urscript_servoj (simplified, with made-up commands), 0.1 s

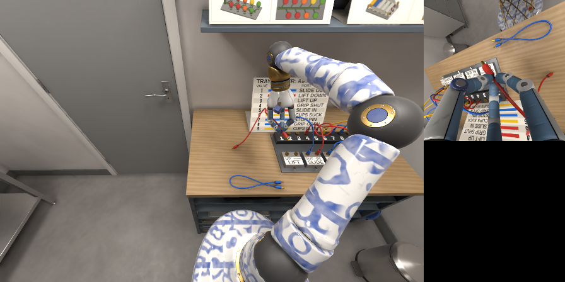R joints 49 40 70 84 -45 103 -18, 472 -110 278, -29 -24 -93, 73 58 -37, 7, tips 0 -12 146, 10 5 148, -10 5 148. Torso joints 597. Base. Head 0 50. Camera 16 154 737, 64 0 -77, 0 -100 0
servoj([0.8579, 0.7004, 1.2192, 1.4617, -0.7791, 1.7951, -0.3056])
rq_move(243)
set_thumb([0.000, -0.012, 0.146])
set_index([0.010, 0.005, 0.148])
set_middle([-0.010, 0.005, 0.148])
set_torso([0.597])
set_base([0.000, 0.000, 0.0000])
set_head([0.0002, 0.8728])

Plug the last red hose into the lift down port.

servoj([0.8576, 0.6995, 1.2195, 1.4629, -0.7775, 1.7948, -0.3016])
rq_move(255)
set_thumb([0.000, -0.008, 0.146])
set_index([0.007, 0.003, 0.147])
set_middle([-0.007, 0.004, 0.147])
set_base([0.000, 0.000, -0.0001])
